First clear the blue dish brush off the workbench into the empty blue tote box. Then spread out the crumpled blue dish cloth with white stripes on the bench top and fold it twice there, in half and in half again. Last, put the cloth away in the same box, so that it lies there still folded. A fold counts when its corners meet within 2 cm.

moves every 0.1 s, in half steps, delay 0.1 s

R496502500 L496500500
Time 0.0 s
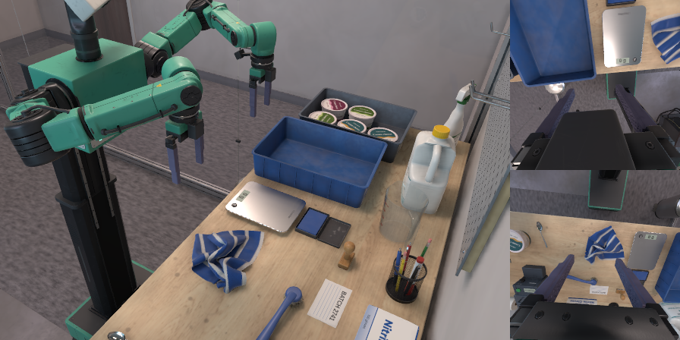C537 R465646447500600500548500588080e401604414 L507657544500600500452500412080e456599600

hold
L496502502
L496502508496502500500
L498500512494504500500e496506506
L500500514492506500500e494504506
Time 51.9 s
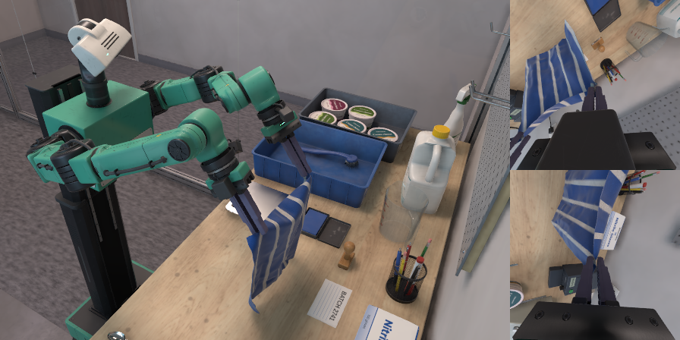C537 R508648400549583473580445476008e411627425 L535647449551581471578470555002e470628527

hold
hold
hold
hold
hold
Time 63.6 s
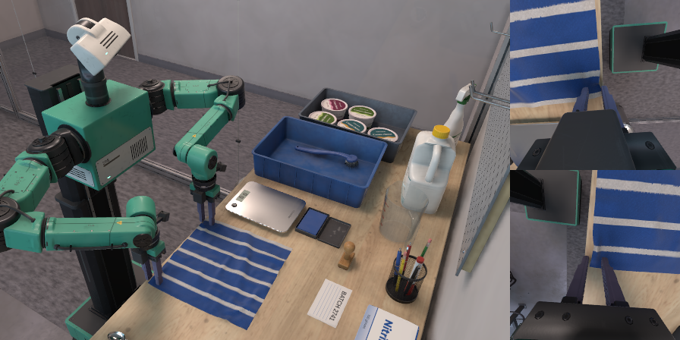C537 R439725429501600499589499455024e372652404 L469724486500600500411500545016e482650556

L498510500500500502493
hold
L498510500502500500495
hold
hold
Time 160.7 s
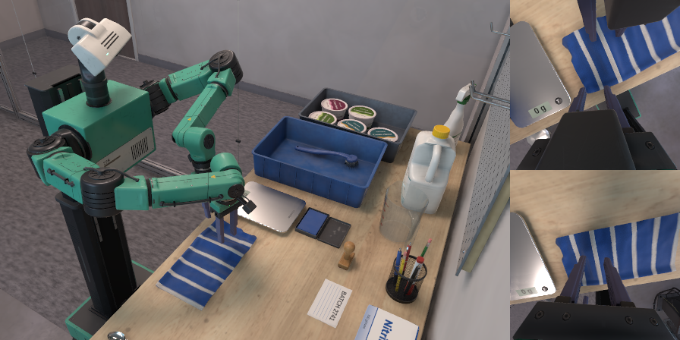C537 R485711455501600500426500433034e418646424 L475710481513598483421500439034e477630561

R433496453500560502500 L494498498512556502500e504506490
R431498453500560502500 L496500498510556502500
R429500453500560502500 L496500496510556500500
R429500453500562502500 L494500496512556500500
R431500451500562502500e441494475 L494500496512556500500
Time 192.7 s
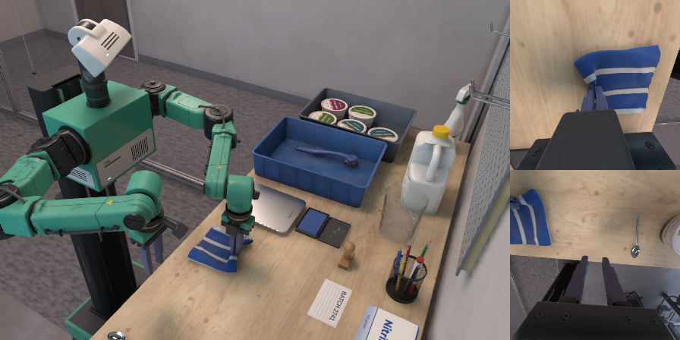C537 R446693414497600502452500412027e376643405 L492720452496600502408495540004e474657523

L492476502e504486506
hold
hold
hold
hold
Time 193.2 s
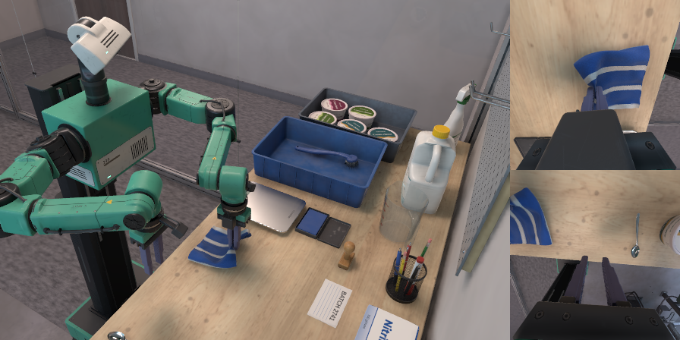C537 R446693414497600502452500412027e375642405 L491716453499600501408499540004e476653525

hold
L494488504
L488474508500498498500
L480454516500496500500
L474436523500496500500
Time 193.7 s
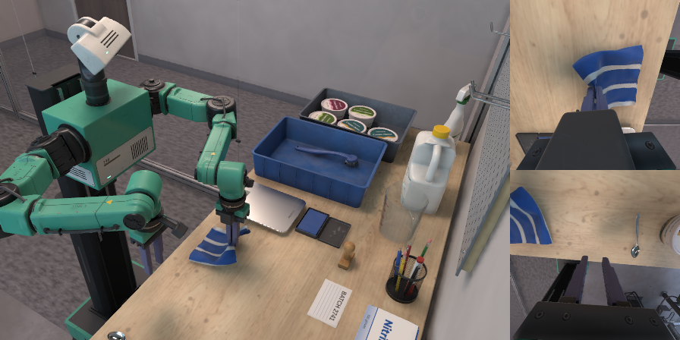C537 R446693414497600502452500412027e375642405 L490712454500600500408500539004e476652527

L475428529500496500500
L479428532502492500500
L489430540502476502500e505464532
L499432548502460502500
L511436558502448502500
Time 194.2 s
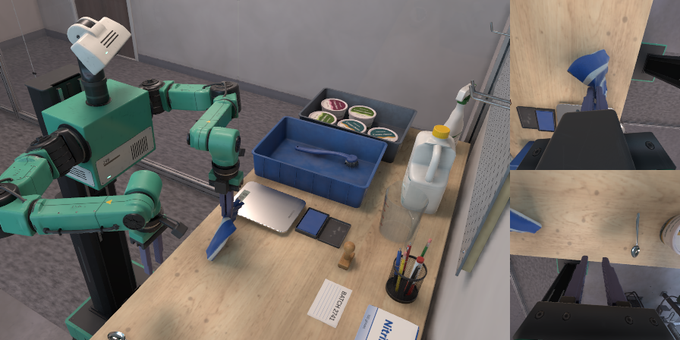C537 R446693414497600502452500412027e375642405 L486692463500600500403500526004e479643536

L521440564502438500500
L527444567500434500500
L529446567500434502500
L533450567502434502500e493468546
L537454567502434500500e489460542
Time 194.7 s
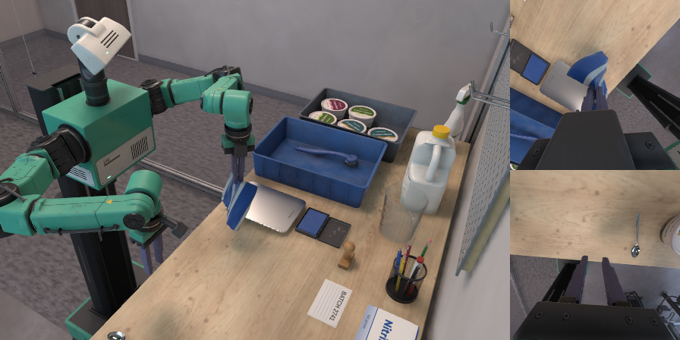C537 R446693415497600502452500412027e375642405 L494677480500600499405500469004e480637550

L541460563502432500500e491472536
L543466559502432500500
L547472557502432500500
L551476555500430500500e490486518
L553478555500430500500e488478514
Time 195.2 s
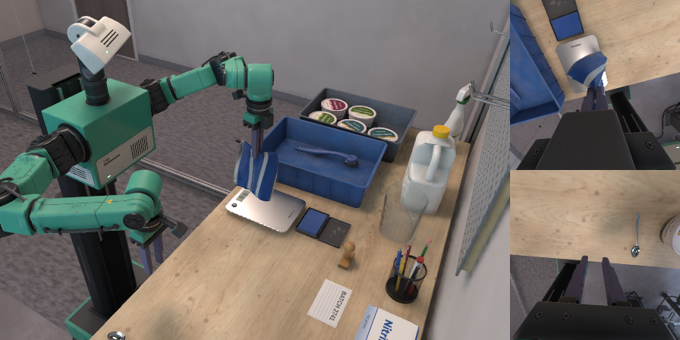C537 R446693414497600502452500412027e375642405 L507667497499600500442499418004e478631561

L551476555502432498500e492484506
L551478555502432498500e496492502
L553482555500432498500
L555486555498432498500
L557488557496434496500
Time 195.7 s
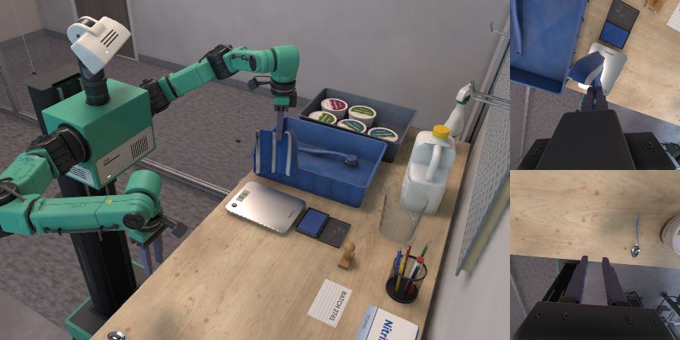C537 R446693414497600502452500412027e375642405 L523661512500600499504499400004e476627565

L563492559490440490500
L569498563484446484500
L573502564480448482500
L575504564480448480500e496510522
L575506564480446480500e498508518
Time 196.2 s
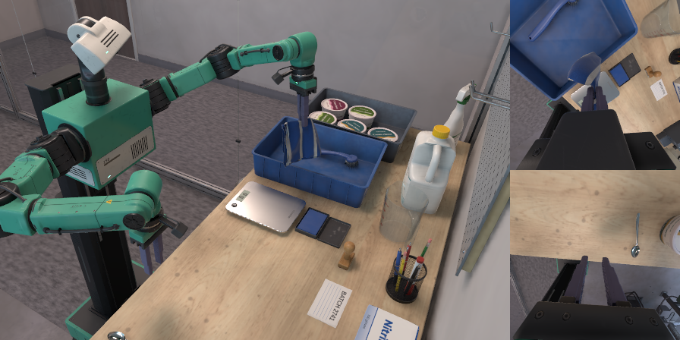C537 R446693415497600502452500412027e375642405 L543660528512599488554483418004e475629571

L575504562480446480500e502516512
L575512560480446480500
L571522557482448480500
L557538537488466484500
L538554517494488490500
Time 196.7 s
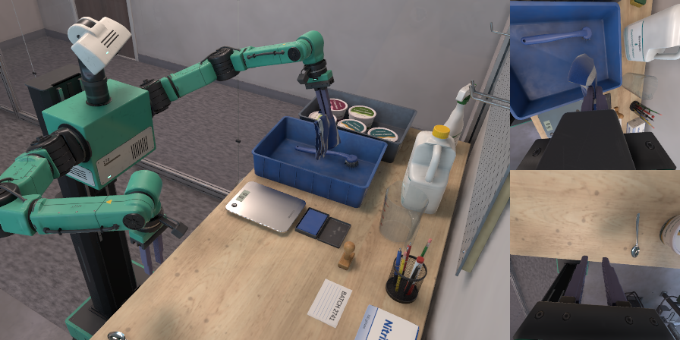C537 R446693414497600502452500412027e375642405 L564663545534592482582461457004e475634577

L526564501498498492500
L520570494498500494500
L518570492498502494500
L516566494
L510550496498500496500
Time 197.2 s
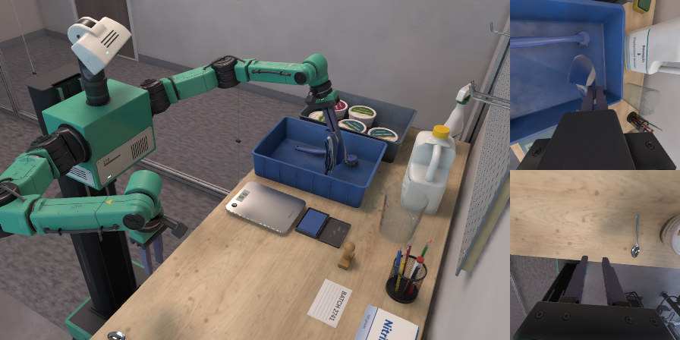C537 R446693414497600502452500412027e375642405 L572681545539590480580456460004e476641578

L504532496
L498514498
L494504498
hold
hold
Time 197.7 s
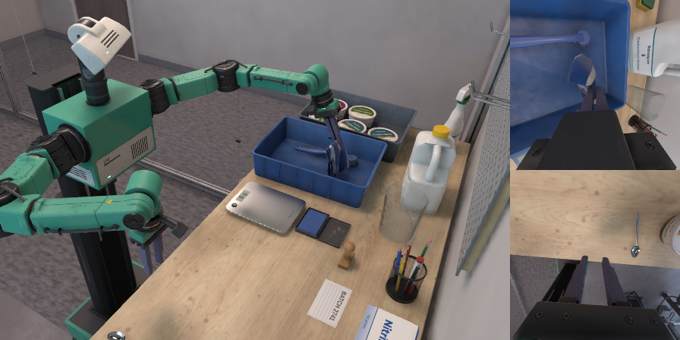C537 R446693414497600502452500412027e375642405 L574687545540589480580455460004e477644578

hold
hold
L492498498
L492498496
hold
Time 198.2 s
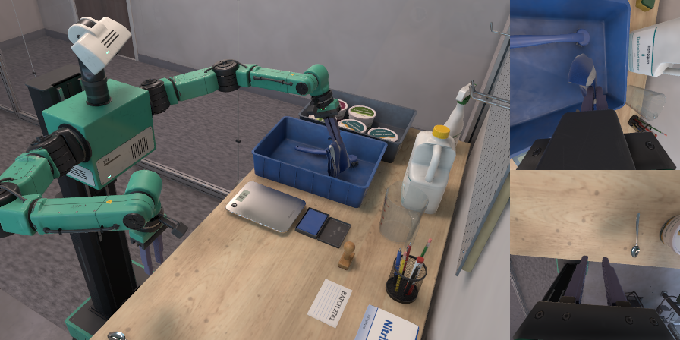C537 R446693414497600502452500412027e375642405 L574687545540589480580455460004e477644578

hold
hold
hold
hold
hold
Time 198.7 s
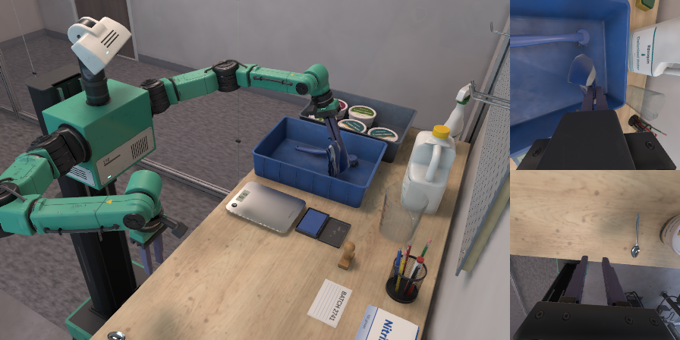C537 R446693414497600502452500412027e375642405 L574687544540589480580455460004e477644578

hold
hold
hold
hold
hold
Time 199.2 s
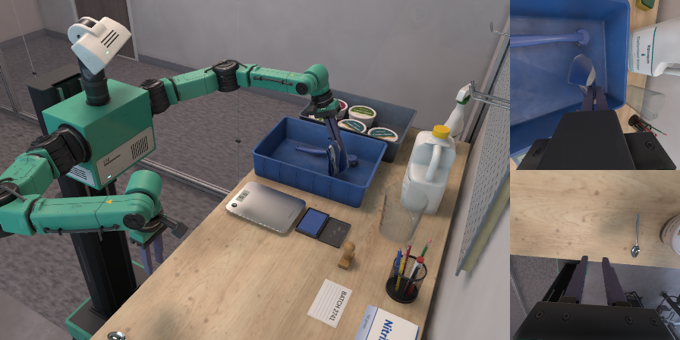C537 R446693414497600502452500412027e375642405 L574687544540589480580455460004e477644578

hold
hold
hold
hold
hold
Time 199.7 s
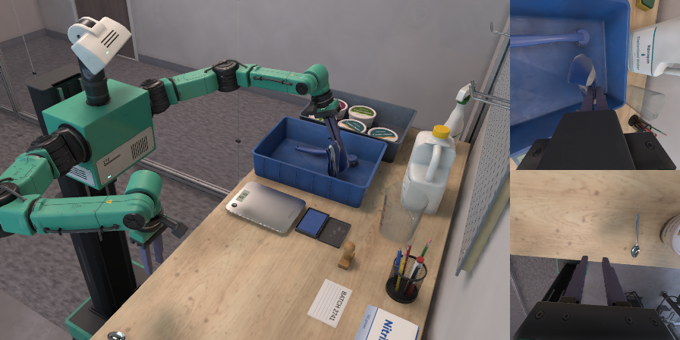C537 R446693414497600502452500412027e375642405 L574687544540589480580455460004e477644578

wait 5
L486504502502500502500
L476508507504500508500e502492488
L458516515506500516500
L444522521511498524500
L438530523513498528500
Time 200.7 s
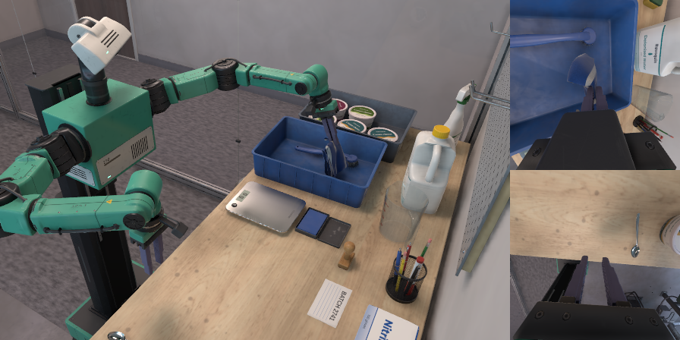C537 R446693414497600502452500412027e375642405 L570689546535592482582461459004e476643579

L440532523515500528500
L442534523515500528500
L444536521513500526500
L448538521508500520500
L452538519506500514500
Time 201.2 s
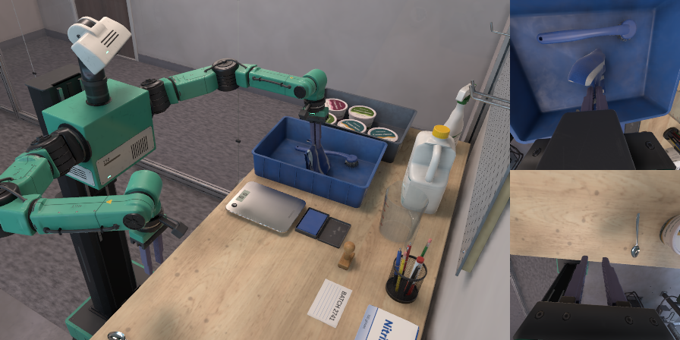C537 R446693414497600502452500412027e375642405 L556697553512599494589487456004e477644579

L454538519506500512500
L458538517504500512500
L470530511504500508500
L480518506502500504500
hold
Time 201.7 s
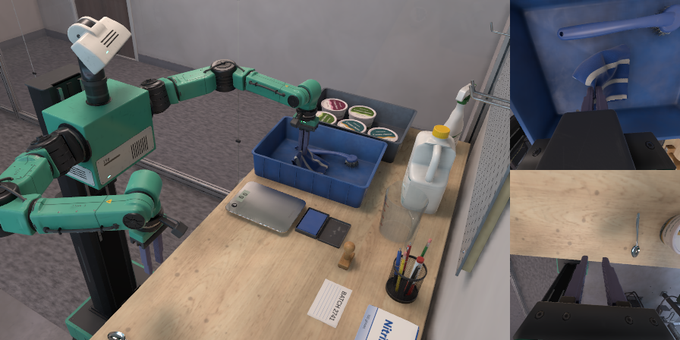C537 R446693415497600502452500412027e375642405 L546707557501600499590499455004e474647585

L492502500500500502500
hold
hold
hold
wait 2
L490502502
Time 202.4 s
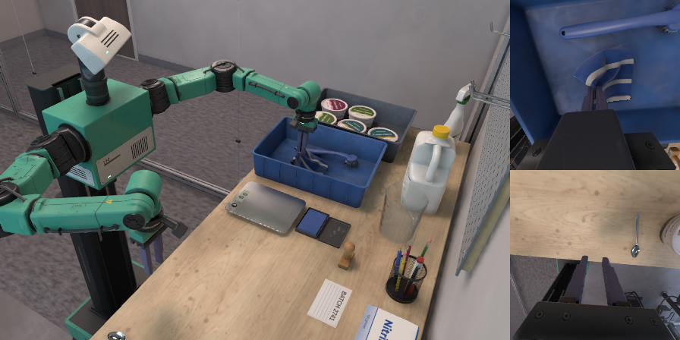C537 R446693414497600502452500412027e375642405 L546708558500600499589500455004e474647585

L484506508
L476514517
L468522521
L466526517500500498500
L466528511498500496500
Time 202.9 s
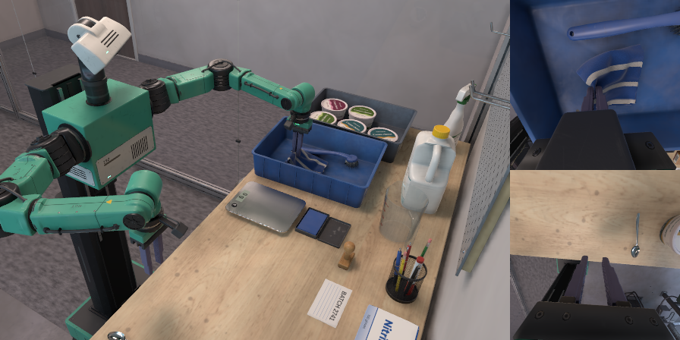C537 R446693414497600502452500412027e375642405 L542711561500600499589500455004e471649590

L470530501496498494500
L474530497496500492500
L478528494496500492500
L480524492496500494500
L484516492498500494500
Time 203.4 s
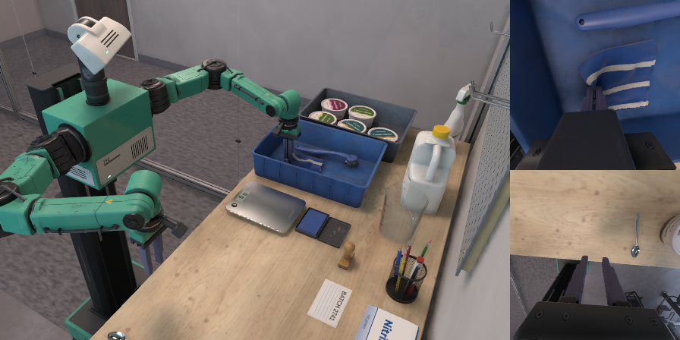C537 R446693414497600502452500412027e375642405 L535720562507600496589492456004e464652599

L490510496498500496500
L494506498
hold
hold
hold
hold
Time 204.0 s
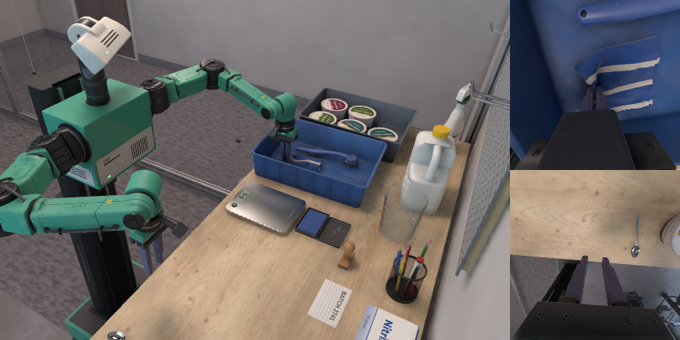C537 R446693414497600502452500412027e375642405 L534721561509599495589490456004e462653601

hold
L498500500
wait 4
L496500500500500500514
hold
hold
hold
L494498500
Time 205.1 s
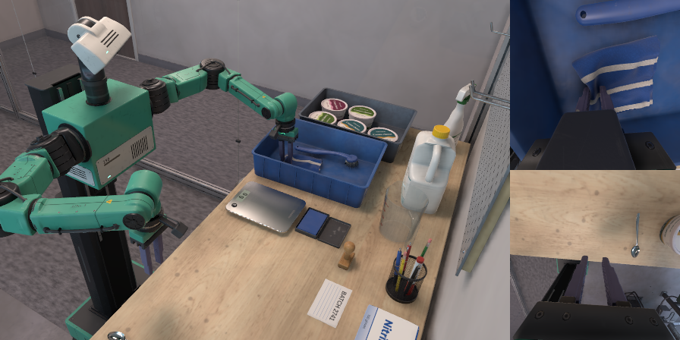C537 R446693414497600502452500412027e375642405 L534721561509599495589490456018e462653600

L492494500
L490482502
L486466504
L490450504502500502500
L504438500502500504500
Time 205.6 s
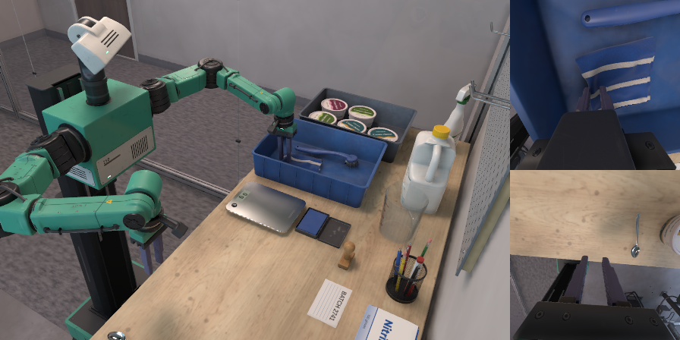C537 R446693414497600502452500412027e375642405 L532716562509599495589490456018e460653602

L520432492502500504522e531474467
L532430487502500504500
L540430487502500502540
L546434487502500500537
L540446489502500500517
